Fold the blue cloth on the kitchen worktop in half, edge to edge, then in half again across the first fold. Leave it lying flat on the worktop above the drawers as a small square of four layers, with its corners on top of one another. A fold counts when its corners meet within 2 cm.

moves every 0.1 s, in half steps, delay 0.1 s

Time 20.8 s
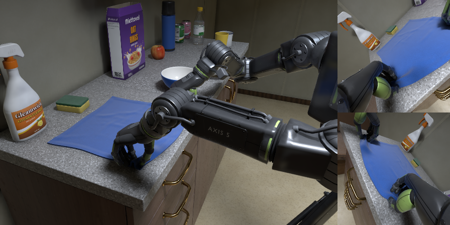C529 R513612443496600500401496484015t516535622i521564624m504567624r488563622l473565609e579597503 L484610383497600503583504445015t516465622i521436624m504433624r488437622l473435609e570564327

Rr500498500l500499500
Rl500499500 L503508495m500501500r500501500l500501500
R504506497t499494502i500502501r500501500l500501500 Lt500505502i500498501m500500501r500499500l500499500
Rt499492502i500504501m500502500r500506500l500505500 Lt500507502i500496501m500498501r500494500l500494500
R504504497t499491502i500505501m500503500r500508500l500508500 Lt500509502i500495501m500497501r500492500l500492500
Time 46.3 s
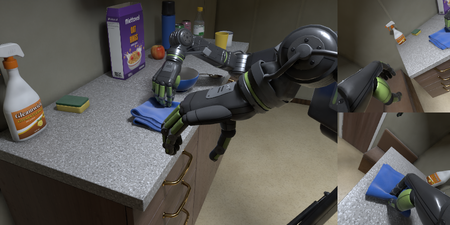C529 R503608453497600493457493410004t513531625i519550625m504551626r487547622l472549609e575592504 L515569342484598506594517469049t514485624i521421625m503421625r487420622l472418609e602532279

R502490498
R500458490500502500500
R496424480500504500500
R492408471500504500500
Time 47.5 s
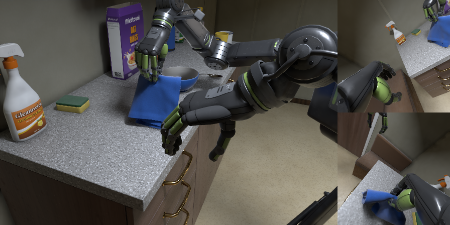C529 R492575430498600496453495412004t513531625i519550625m504551626r487547622l472549609e546576488 L515569342484599506594517469049t514485624i521421625m503421625r487420622l472418609e602532279

R457468419500500500500
R455474419
R455480419502500502500
R455486417
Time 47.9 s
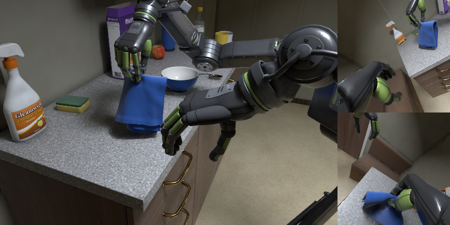C529 R482568412499600496453496412004t513531625i519550625m504551626r487547622l472549609e535571470 L515569342484599506594517469049t514485624i521421625m503421625r487420622l472418609e603532279

R455490419
R470494443
R489496478
R500498498
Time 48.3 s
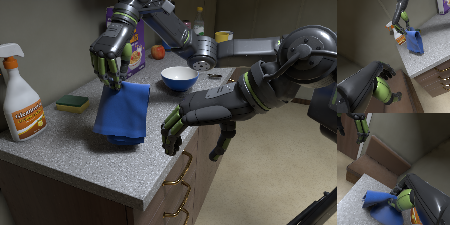C529 R472567396499600498453498412004t513531625i519550625m504551626r487547622l472549609e529564454 L515569341484599506594517469049t514485624i521421625m503421625r487420622l472418609e603531279

hold
hold
hold
hold
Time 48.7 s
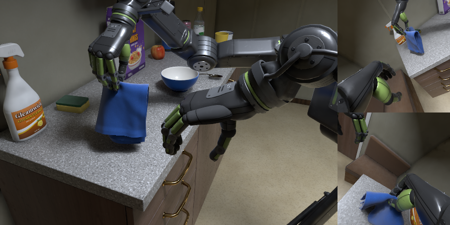C529 R472567396498600497453497412004t513531625i519550625m504551626r487547622l472549609e529564454 L515569342484598506593517469049t514485624i521421625m503421625r487420622l472418609e603531279

hold
hold
hold
hold
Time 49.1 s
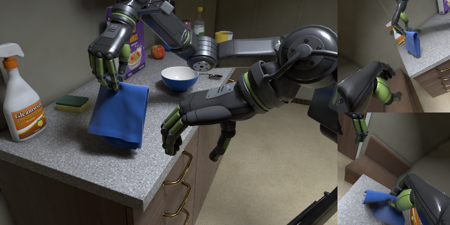C529 R472567396498600497453497412004t513531625i519550625m504551626r487547622l472549609e529565454 L515569342484598506594517469049t514485624i521421625m503421625r488420622l472418609e603531279

R502498500
hold
hold
hold
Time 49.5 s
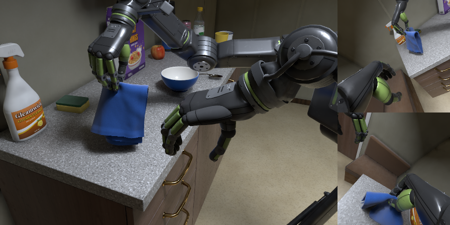C529 R472567396498600497453497412004t513531625i519550625m504551626r487547622l472549609e529565454 L515569342484598506594517469049t514485624i521421625m503421625r487420622l472418609e603531279

hold
hold
hold
hold
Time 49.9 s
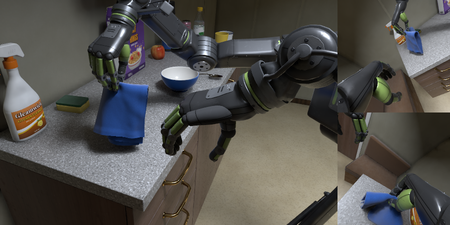C529 R472567396498600497453497412004t513531625i519550625m504551626r487547622l472549609e529565454 L515569342484598506594517469049t514485624i521421625m503421625r488420622l472418609e603531279

hold
hold
hold
hold
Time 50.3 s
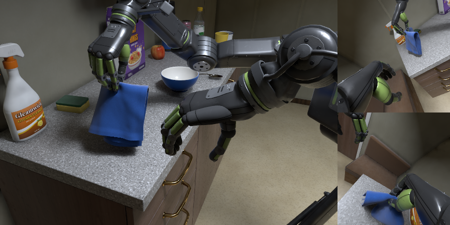C529 R472567396498600497453497412004t513531625i519550625m504551626r487547622l472549609e529565454 L515569342484598506594517469049t514485624i521421625m503421625r488420622l472418609e603531279

hold
hold
hold
hold
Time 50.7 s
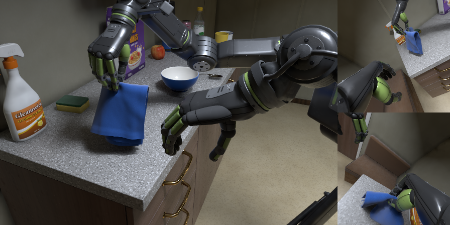C529 R472567396498600497453497412004t513531625i519550625m504551626r487547622l472549609e529565454 L515569342484598506594517469049t514485624i521421625m503421625r488420622l472418609e603531279

hold
hold
hold
hold
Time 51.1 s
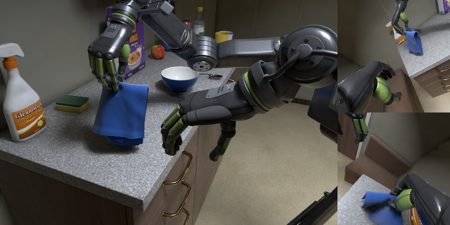C529 R472567396498600497453497412004t513531625i519550625m504551626r487547622l472549609e529565454 L515569342484598506594517469049t514485624i521421625m503421625r488420622l472418609e603531279

hold
hold
hold
hold
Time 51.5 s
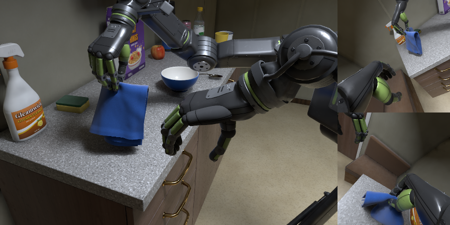C529 R472567396498600497453497412004t513531625i519550625m504551626r487547622l472549609e529565454 L515569342484598506594517469049t514485624i521421625m503421625r488420622l472418609e603531279

hold
hold
hold
hold
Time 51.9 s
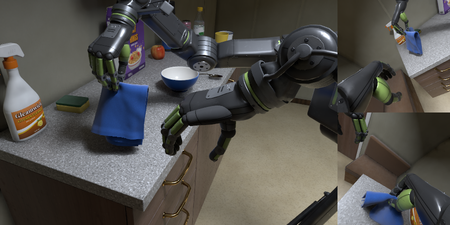C529 R472567396498600497453497412004t513531625i519550625m504551626r487547622l472549609e529565454 L515569342484598506594517469049t514485624i521421625m503421625r488420622l472418609e603531279

hold
hold
hold
hold
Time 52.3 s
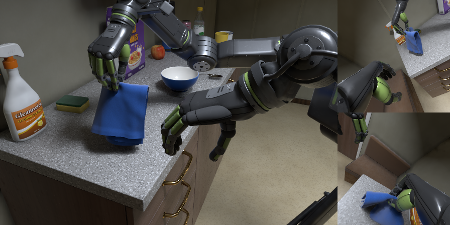C529 R472567396498600497453497412004t513531625i519550625m504551626r487547622l472549609e529565454 L515569342484598506594517469049t514485624i521421625m503421625r488420622l472418609e603531279

hold
hold
hold
hold
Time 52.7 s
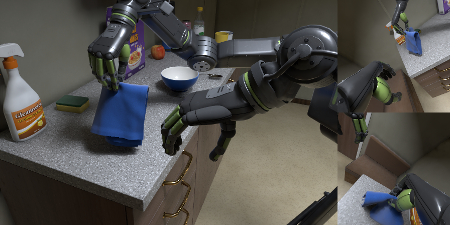C529 R472567396498600497453497412004t513531625i519550625m504551626r487547622l472549609e529565454 L515569342484598506594517469049t514485624i521421625m503421625r488420622l472418609e603531279

hold
hold
hold
hold
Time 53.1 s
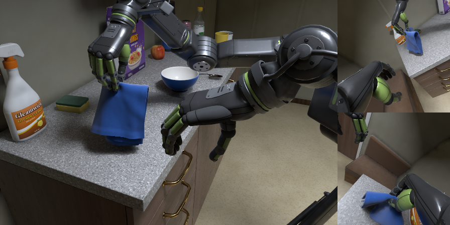C529 R472567396498600497453497412004t513531625i519550625m504551626r487547622l472549609e529565454 L515569342484598506594517469049t514485624i521421625m503421625r487420622l472418609e603531279

hold
hold
hold
hold
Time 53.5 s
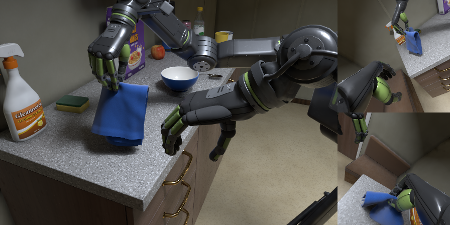C529 R472567396498600497453497412004t513531625i519550625m504551626r487547622l472549609e529565454 L515569342484598506594517469049t514485624i521421625m503421625r488420622l472418609e603531279

hold
hold
R504510501500486500500
R505524503500472500500
